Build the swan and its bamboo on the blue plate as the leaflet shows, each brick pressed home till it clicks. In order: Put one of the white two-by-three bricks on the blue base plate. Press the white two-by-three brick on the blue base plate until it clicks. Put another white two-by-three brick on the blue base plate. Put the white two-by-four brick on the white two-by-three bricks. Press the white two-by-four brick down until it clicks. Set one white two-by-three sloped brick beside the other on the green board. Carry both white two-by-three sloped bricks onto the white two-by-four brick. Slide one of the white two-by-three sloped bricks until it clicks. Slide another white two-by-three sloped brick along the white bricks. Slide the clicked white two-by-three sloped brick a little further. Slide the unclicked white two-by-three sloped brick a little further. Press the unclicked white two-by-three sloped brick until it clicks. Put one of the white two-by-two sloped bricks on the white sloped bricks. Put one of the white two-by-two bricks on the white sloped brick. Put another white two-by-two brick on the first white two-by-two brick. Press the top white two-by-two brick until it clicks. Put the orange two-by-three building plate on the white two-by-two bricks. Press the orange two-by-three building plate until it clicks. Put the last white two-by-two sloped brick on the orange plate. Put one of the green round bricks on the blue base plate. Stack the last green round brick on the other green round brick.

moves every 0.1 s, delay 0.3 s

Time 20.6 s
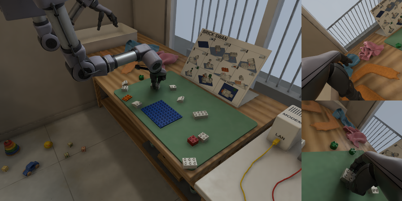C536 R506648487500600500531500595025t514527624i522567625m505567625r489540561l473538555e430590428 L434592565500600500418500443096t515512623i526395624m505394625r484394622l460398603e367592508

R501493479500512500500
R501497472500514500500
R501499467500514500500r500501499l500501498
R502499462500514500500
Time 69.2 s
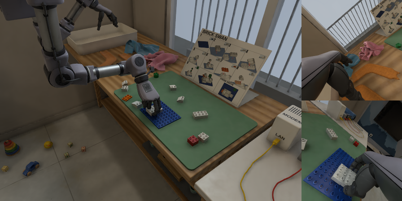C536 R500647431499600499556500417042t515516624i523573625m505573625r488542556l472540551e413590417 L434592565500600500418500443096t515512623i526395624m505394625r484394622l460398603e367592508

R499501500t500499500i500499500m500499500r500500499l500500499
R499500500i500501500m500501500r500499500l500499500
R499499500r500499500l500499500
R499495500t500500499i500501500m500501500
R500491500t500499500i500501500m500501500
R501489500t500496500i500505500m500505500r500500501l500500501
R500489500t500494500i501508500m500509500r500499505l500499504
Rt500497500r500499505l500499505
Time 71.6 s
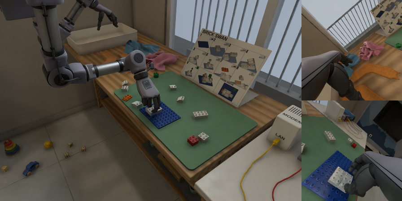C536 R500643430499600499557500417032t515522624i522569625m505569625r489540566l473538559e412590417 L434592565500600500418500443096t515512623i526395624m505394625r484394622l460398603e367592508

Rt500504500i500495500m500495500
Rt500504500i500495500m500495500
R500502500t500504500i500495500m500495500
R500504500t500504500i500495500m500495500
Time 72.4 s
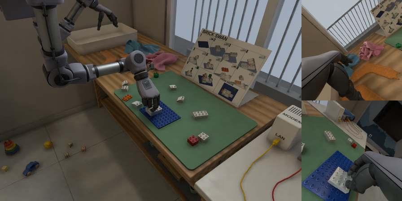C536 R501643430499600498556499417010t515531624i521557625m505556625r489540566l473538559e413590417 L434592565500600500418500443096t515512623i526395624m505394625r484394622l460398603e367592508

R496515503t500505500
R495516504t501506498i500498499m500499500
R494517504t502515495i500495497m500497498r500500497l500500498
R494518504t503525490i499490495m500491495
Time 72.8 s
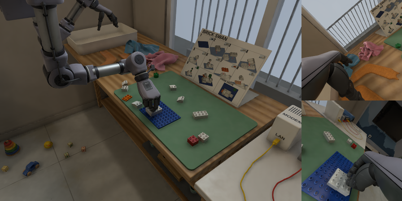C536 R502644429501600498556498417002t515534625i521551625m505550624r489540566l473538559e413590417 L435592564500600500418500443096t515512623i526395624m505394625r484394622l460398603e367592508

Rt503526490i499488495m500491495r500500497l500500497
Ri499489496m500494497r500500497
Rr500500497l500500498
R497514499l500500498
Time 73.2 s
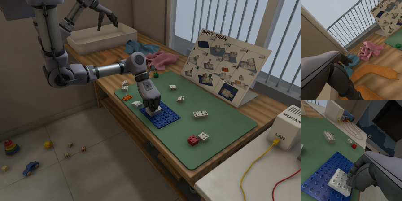C536 R501645430500600499556499417000t513538623i520546623m505545621r489540563l473538557e413590417 L435592565500600500418500443096t515512623i526395624m505394625r484394622l460398603e367592508

R496515499r500500497l500500498
R496516499l500500498
Rr500501497l500501498
Rl500501498
Rr500501498l500501498
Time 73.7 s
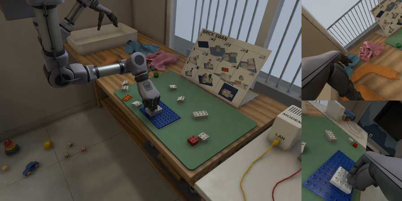C536 R501645431500600499556500417000t513539623i520546624m505546621r489540559l473538555e413590417 L434592565500600500418500443096t515512623i526395624m505394625r484394622l460398603e367592508

Rr500501499
R499500500500500500500m500495499r500501499l500501499
R498500499t504514495i500499499m500501501r500500501l500501500
R497501498499500500500t502495500i501514502m500517503r500499505l500499504
R499495498499501501500t501476501i503529502m500529503l501497506
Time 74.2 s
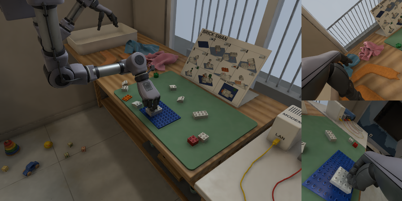C536 R501645431499600500556500417000t513540623i520547624m505546621r488542556l473539552e413590417 L435592565500600500418500443096t515512623i526395624m505394625r484394622l460398603e367592508

R502487498499503500500t501472502i503531502m500532503r500499506l501498506
R516483497500505499500t500477501i503527500m500522501r500499506l500500505
R532484496500507500500i501512499m500510500
R543488494500508500500i500503500
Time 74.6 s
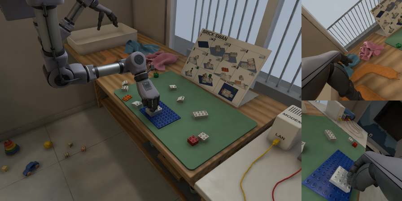C536 R500643430498600499555500417022t515529624i522565626m505566625r489541561l473537556e413590417 L434592565500600500418500443096t515512623i526395624m505394625r484394622l460398603e367592508

R547492494500509500500i500499500
R545497495500509500500
R544499496500510500500
R544500497500510500500
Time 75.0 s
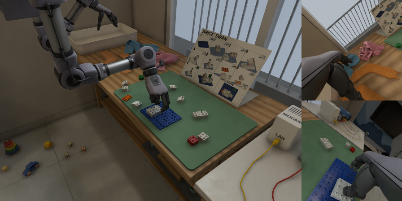C536 R514637428499600499546500411055t515512624i524582626m505582625r489540566l473538560e432592416 L434592565500600500418500443096t515512623i526395624m505394625r484394622l460398603e367592508

R543501498500510499500
R541503498500510499500
R540504498500510500500
R537505498500509500500
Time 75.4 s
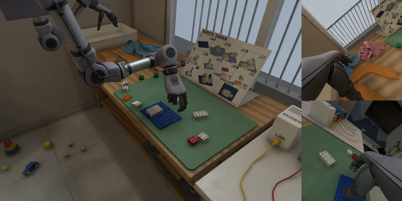C536 R534637426499600500533500405054t515512624i524581625m505582625r489540566l473538560e453588418 L434592565500600500418500443096t515512623i526395624m505394625r484394622l460398603e367592508

R530506499500507499500
R521510499500505499500
R513513499500503500500
R507510499
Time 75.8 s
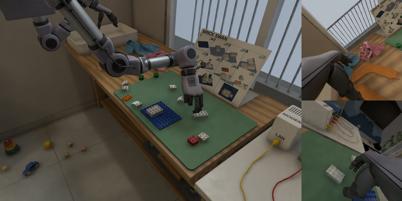C536 R550639425499600500519500402054t515512624i524581625m505582625r489540566l473538560e470580424 L434592565500600500418500443096t515512623i526395624m505394625r484394622l460398603e367592508

R503504500
hold
hold
hold
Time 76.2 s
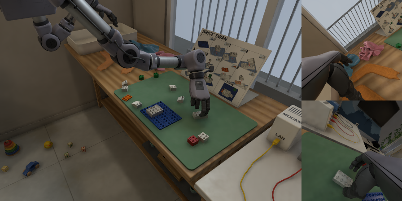C536 R555643425499600500515500401054t515512624i524581625m505582625r489540566l473538560e476576427 L434592565500600500418500443096t515512623i526395624m505394625r484394622l460398603e367592508

R501504500500500499500
R503508500
R503511500
R502512501
R500512501
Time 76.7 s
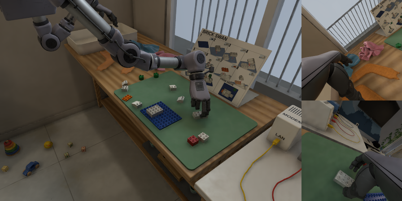C536 R556645425500600500515500401054t515512624i524581625m505582625r489540566l473538560e476575427 L434592565500600500418500443096t515512623i526395624m505394625r484394622l460398603e367592508

R500509500
R500505500
R500502500
hold
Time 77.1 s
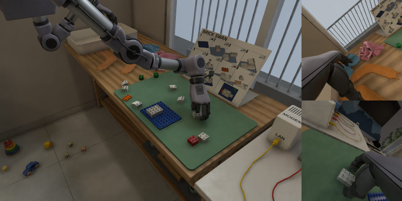C536 R556650425500600500515500401054t515512624i524581625m505582625r489540566l473538560e479573429 L434592565500600500418500443096t515512623i526395624m505394625r484394622l460398603e367592508

hold
Rt500502500i500498500m500498500
Rt500505500i500495500m500495500
Rt500505500m500495500
Rt500505500i500495500m500495500
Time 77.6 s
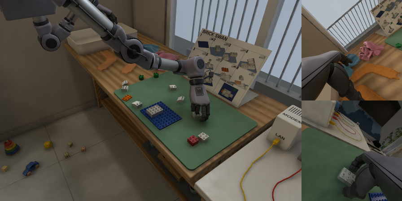C536 R556650425500600500515500401054t515512624i524581625m505581625r489540566l473538560e479573429 L434592565500600500418500443096t515512623i526395624m505394625r484394622l460398603e367592508

Rt500504500i500495500m500495500
Rt500504500i500495500m500495500
Rt500504500i500495500m500495500
Rt500504500i500495500m500495500
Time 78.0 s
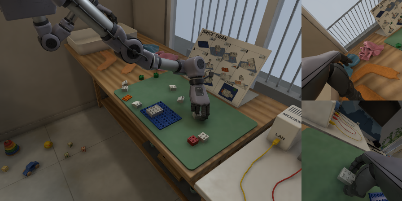C536 R556650425500600500515500401042t515518624i523575625m505575625r489540566l473538560e479573429 L434592565500600500418500443096t515512623i526395624m505394625r484394622l460398603e367592508

Rt500504500i500495500m500495500
Rt500504500i500495500m500495500
Rt500504500i500495500m500495500
Rt500501500i500499500m500499500
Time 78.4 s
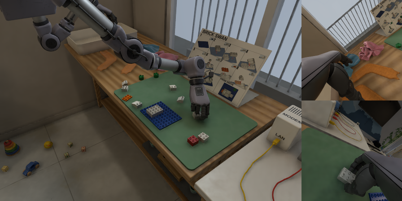C536 R556650425500600500515500401031t515522624i522568625m505569625r489540566l473538560e479573429 L434592565500600500418500443096t515512623i526395624m505394625r484394622l460398603e367592508

Rt501510498i500496499m500496498r500500499l500500498
Rt502519495i499493497m500492496r500500497
R500500500t502524493i499489497m500490496l500500497
Rm500490496r500500497
Ri499488497m500489496r500500497l500500498
Rl500500498
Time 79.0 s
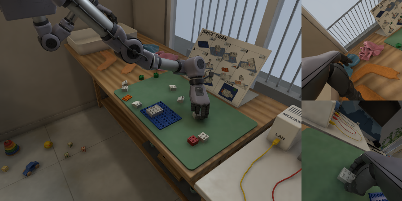C536 R556650425500600500515500401027t515524624i522566625m505566625r489540565l473538558e479573429 L434592565500600500418500443096t515512623i526395624m505394625r484394622l460398603e367592508

Rr500500497l500500498
R500498500
R499491500500497500500r500501497l500501498
R497483499500493500500
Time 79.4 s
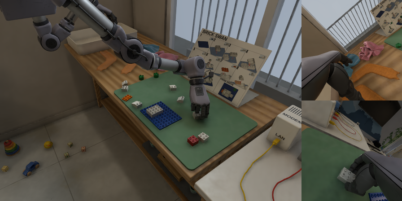C536 R556650425500600500515500401026t515525624i522566625m505566625r489540561l473538556e479573429 L434592565500600500418500443096t515512623i526395624m505394625r484394622l460398603e367592508

R493482497500489500500
R491484497500486500500r500501498l500501498
R489488497500484500500
R488490496500482500500
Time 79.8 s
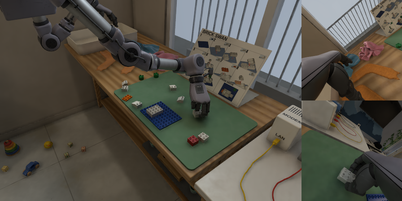C536 R555645425500600500522500402026t515525624i522566625m505566625r488541558l473539553e472578424 L434592565500600500418500443096t515512623i526395624m505394625r484394622l460398603e367592508

R488493496500482500500r500501499l500501499
R488494496500482500500
R488495497500482500500
R486495496500481500500
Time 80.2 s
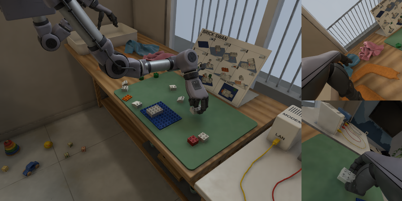C536 R550640424500600500546500411026t515525624i522566625m505566625r488542556l472540552e461585416 L434592565500600500418500443096t515512623i526395624m505394625r484394622l460398603e367592508

R486496496501481500500
R486497497501481500500
R487498497500482500500
R487498497500482500500
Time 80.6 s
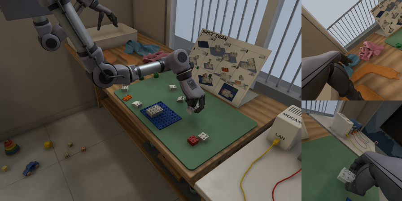C536 R545637422500600500568500427026t515525624i522566625m505566625r488543556l472540551e451589407 L434592565500600500418500443096t515512623i526395624m505394625r484394622l460398603e367592508

R487499497500482500500
R486500497500481500500
R486500497500481500500
R486500497501482500500
